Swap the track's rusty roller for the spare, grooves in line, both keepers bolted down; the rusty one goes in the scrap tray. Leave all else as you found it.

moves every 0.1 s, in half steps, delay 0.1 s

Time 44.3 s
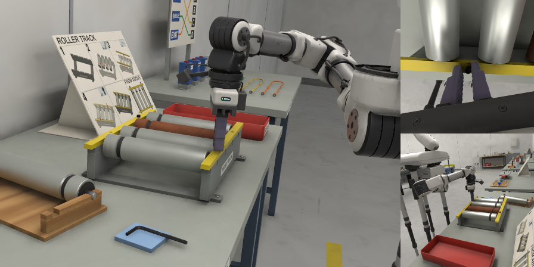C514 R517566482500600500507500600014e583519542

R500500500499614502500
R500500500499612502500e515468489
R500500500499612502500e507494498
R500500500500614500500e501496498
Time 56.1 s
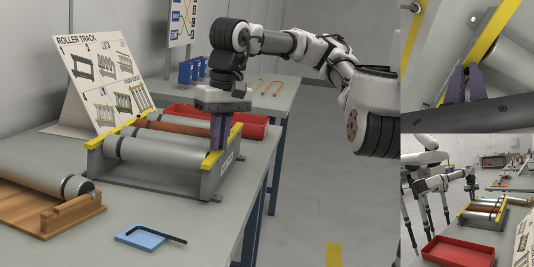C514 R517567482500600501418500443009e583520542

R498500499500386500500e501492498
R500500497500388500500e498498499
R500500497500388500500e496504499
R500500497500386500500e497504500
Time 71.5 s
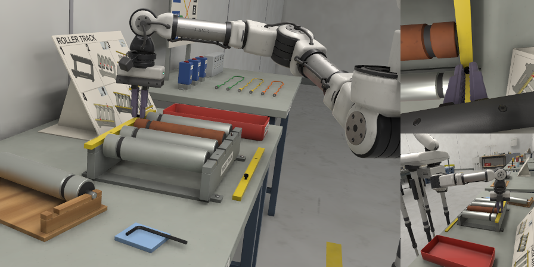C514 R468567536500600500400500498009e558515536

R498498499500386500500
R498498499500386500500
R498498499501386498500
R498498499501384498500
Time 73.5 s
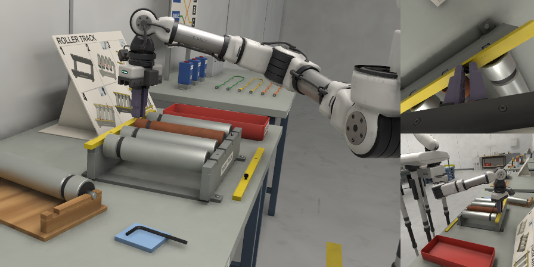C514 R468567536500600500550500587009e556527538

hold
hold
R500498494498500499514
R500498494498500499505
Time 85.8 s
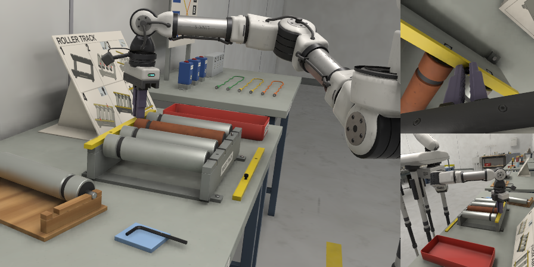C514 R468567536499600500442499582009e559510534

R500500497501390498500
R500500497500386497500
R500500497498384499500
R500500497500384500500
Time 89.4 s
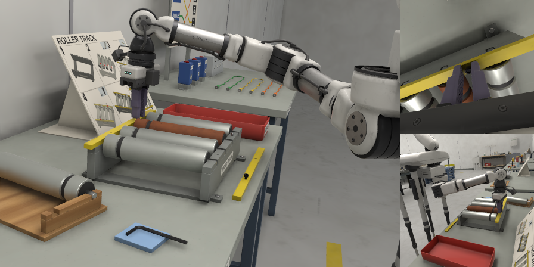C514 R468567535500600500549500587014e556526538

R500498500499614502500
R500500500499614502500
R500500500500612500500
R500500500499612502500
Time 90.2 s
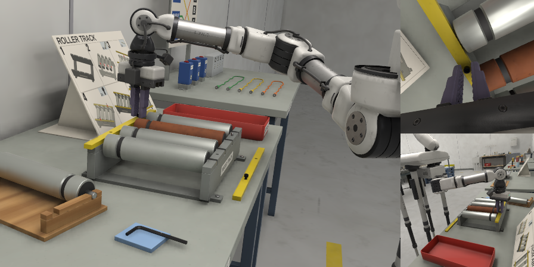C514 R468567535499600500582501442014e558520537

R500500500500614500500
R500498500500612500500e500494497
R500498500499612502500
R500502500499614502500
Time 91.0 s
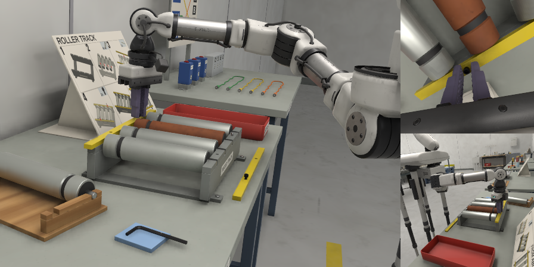C514 R468567535500600500434500425014e558514535

R500498500499612502500
R500500500499614502500e501486496
R500500500500614500500e500498500
R500500500500614500500e499512504
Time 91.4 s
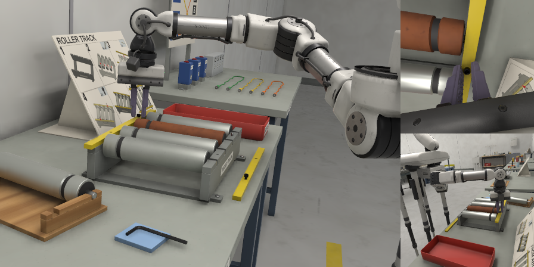C514 R468567535499600500400499498014e559510534

R500500500499612502500
R500500500499612502500
R500498500500606500500
R500500500500568500500
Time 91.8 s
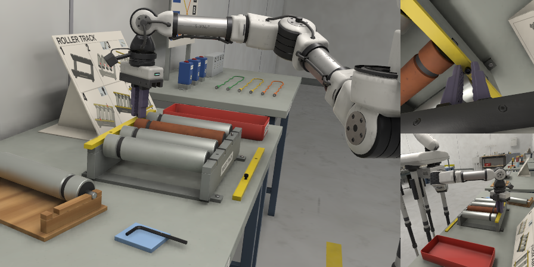C514 R468567535500600500431499573014e559510534

hold
R500500500500504500500
hold
hold
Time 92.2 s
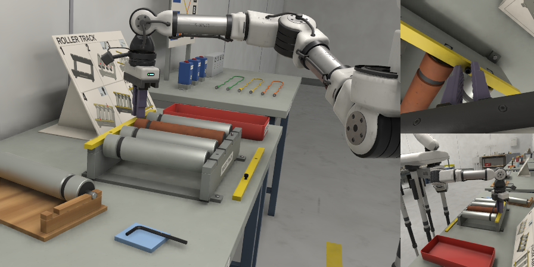C514 R468567535500600500448500585014e558508533

R500500500500500500486
hold
hold
hold
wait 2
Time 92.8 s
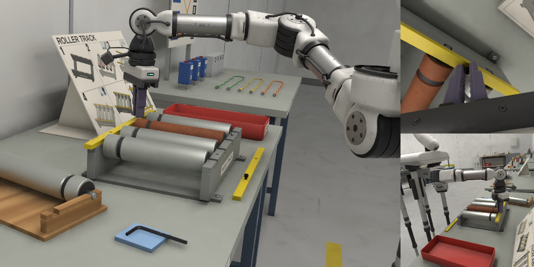C514 R468567535500600501448499585009e558508533

R501500498498492499500
R501500498498452499500
R501500498500410500500
R501500498500390500500
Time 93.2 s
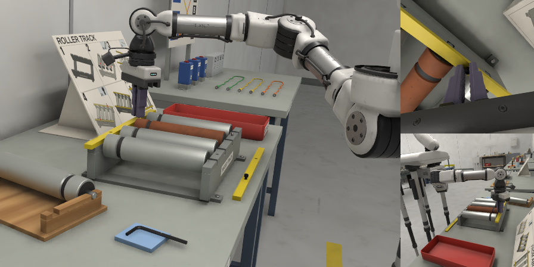C514 R468567535500600500429500571009e558509533

R501500498501388498500
R500500500501386498500
R500500500501386498500
R500500500501386498500
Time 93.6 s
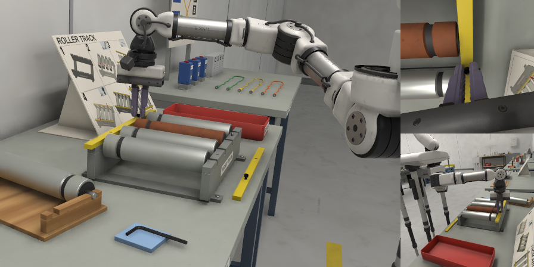C514 R468567535500600500400500495009e558513535

R498500499501388498500
R498500499500388500500
R498500499500386500500
R498500499501386498500
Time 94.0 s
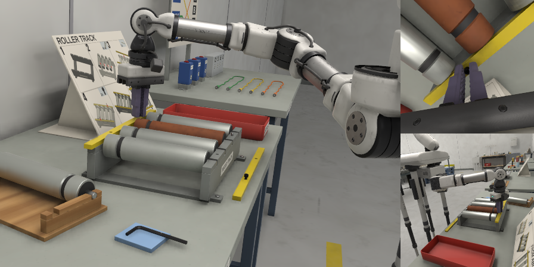C514 R468567536499600500436500423009e558517536

R498500499501386498500e496522505
R497500497500386500500
R497500497498386499500
R497500497500386500500
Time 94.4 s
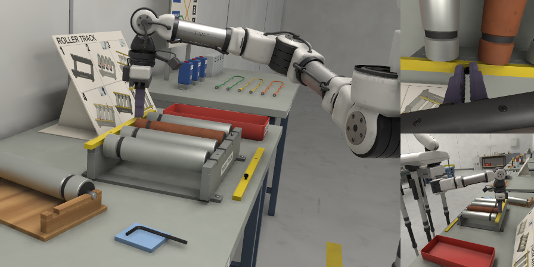C514 R468567536500600500515500401009e558521537

R498500496500386500500
R498500496500386500500
R498500496500386500500
R498500496501386498500
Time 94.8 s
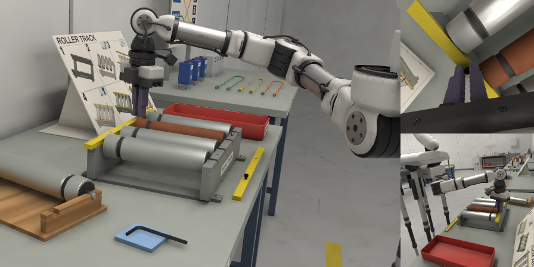C514 R468567536499600500583501445009e557523538

R498500496500386497500
R500500494498386499500
R500500494498386499500
R500500494501386498500
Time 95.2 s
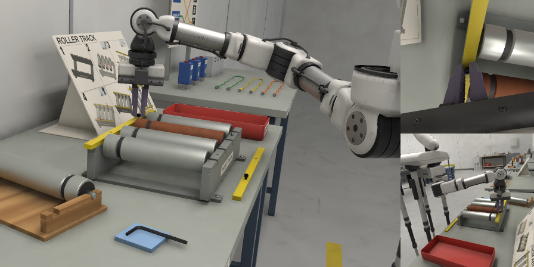C514 R468566536499600500597501525009e557525538

R500500494500386497500
R500500494498386499500
R501500496498394499500
R501500496498434499500
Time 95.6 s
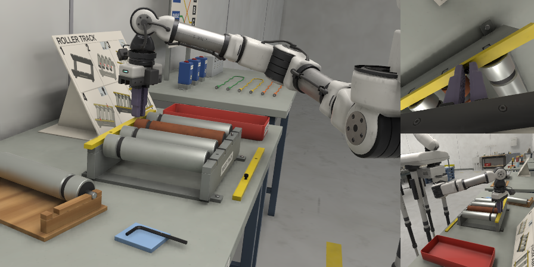C514 R468566536499600500547500589009e556526538

R501500496498476499500
hold
hold
R500500500500500500500
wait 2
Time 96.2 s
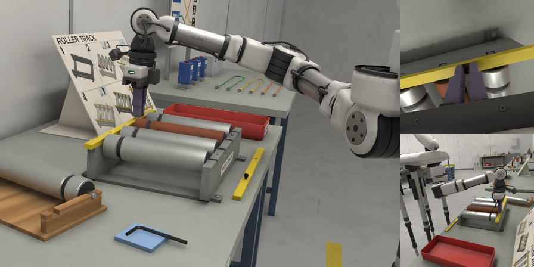C514 R468566536499600500528500596009e556527538

hold
R500500500500500500515
R500500500500500500505
hold
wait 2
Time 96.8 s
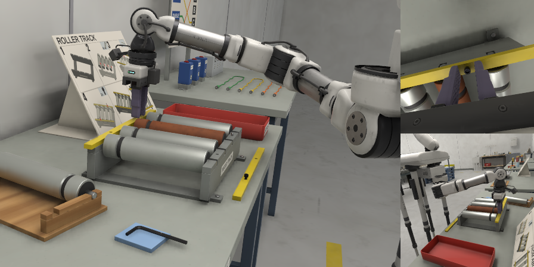C514 R468566536499600500528500596021e556527538

hold
R500500500500504500500
R501500498500538500500
R501500496500582500500
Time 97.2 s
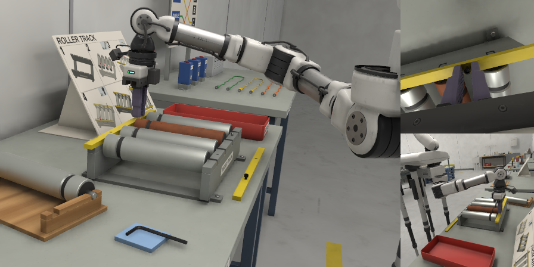C514 R468566536499600500532500595014e556527538

R500500497500606500500
R498500499499612502500
R500500500499614502500
R502500501499614502500
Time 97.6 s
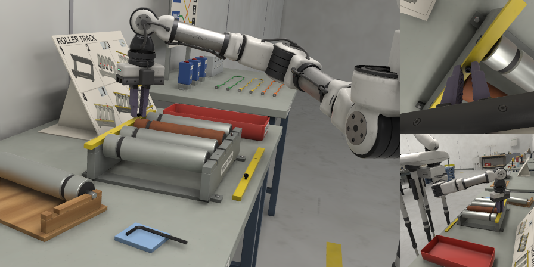C514 R468567535499600500589500546014e556525538

R500500500499614502500
R500500500499614502500
R500500500499612502500
R500500500499612502500
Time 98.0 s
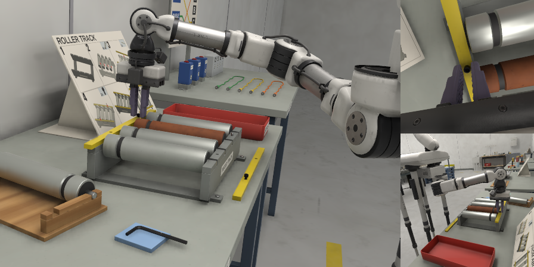C514 R468567535500600500593500464014e557523538

R500500500499614502500
R500500500499614502500
R500500500500614500500
R500500500500614500500
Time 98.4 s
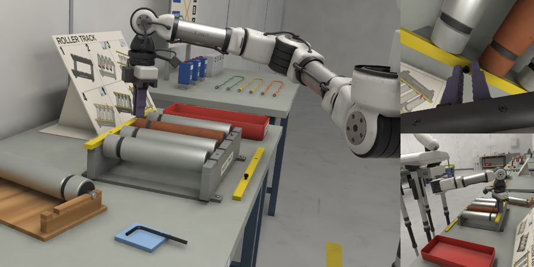C514 R468567535499600500536500407014e558521537

R500500500499612502500
R500500500499612502500
R500500500499614502500
R500500500499614502500
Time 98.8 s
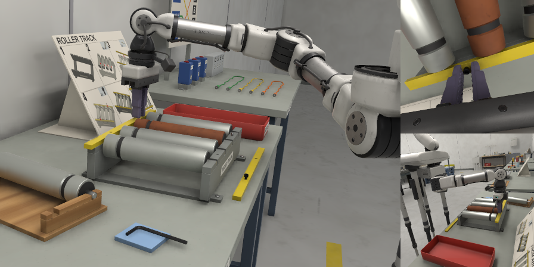C514 R468567535500600500455500411014e558517536

R502500501500614500500e500490497
R500500500500614500500
R498500499499612502500
R500500500499612502500
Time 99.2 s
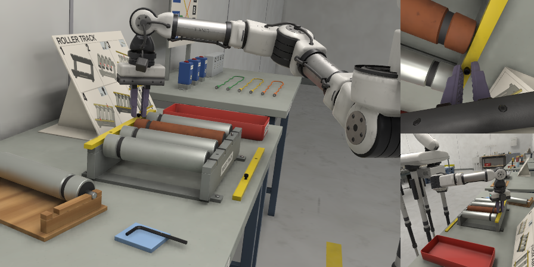C514 R468567535499600500401499484014e558514535

R502500501499614502500
R500500500499614502500
R500500500500614500500e500496497
R500500500500610500500e497506500
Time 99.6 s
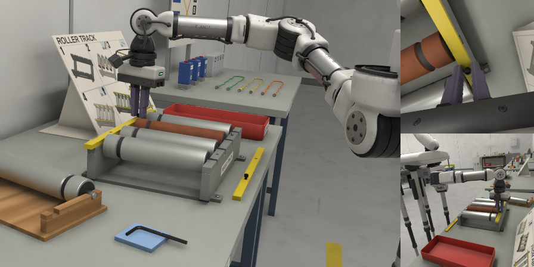C514 R468567535499600500416499554014e559510534

R500500500499576502500
hold
R500500500500506500500
hold
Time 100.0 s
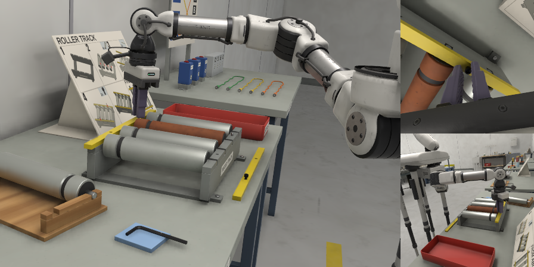C514 R468567535499600500447499585014e559511534

hold
R500500500500500500486
hold
hold
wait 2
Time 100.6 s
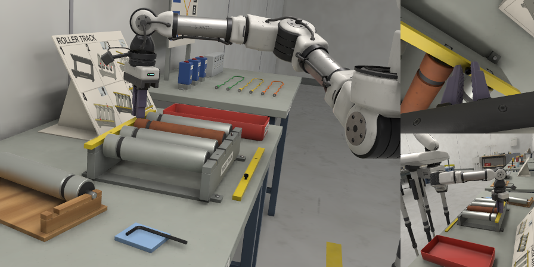C514 R468567535499600500448499585010e559511534

hold
R501500498498496499500
R501500498498462499500
R501500498501418498500
R501500498501392498500
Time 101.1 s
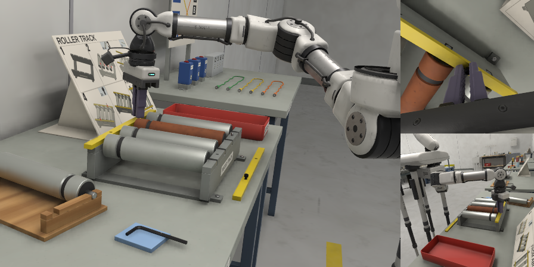C514 R468567535499600500439500579009e558511534

R501500498501386498500
R500500500501386498500
R500500500500388497500
R500500500498388499500
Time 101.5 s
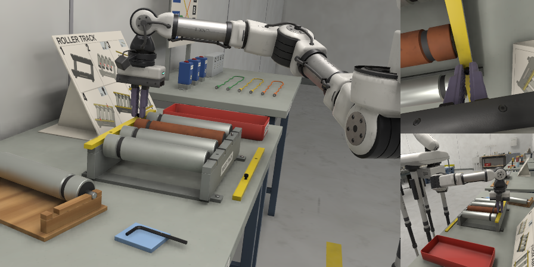C514 R468567535500600500400499510009e558515536

R498500499500386500500
R498500499502386501500
R498500499500386500500
R498500499501386498500
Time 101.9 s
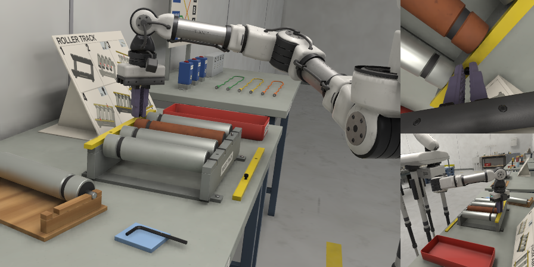C514 R468567535500600500426500433009e558518537

R498500499500386500500
R497500497500388500500
R497500497500388500500
R497500497500386500500
